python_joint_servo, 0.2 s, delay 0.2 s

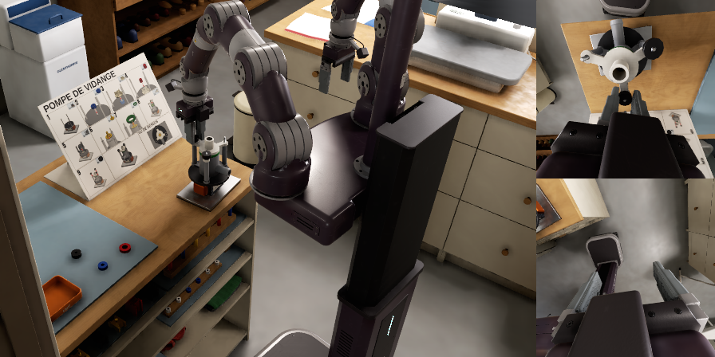R joints 28 -7 28 126 0 33 -29, 278 -306 310, 0 0 -100, 0 -100 0, 94. L joints -18 43 23 79 -1 35 -166, 491 47 175, 0 1 -100, 9 100 1, 24. Torso joints 886. Base. Camera -576 998 1159, 50 -61 -62, -74 -67 6
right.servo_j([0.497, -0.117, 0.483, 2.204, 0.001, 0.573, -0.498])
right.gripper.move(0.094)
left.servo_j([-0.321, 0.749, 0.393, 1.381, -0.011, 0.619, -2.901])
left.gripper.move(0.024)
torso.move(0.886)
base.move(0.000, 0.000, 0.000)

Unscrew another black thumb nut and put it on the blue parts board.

right.servo_j([0.497, -0.119, 0.483, 2.206, 0.001, 0.572, -0.498])
left.servo_j([-0.323, 0.743, 0.399, 1.384, -0.009, 0.614, -2.394])
left.gripper.move(0.000)
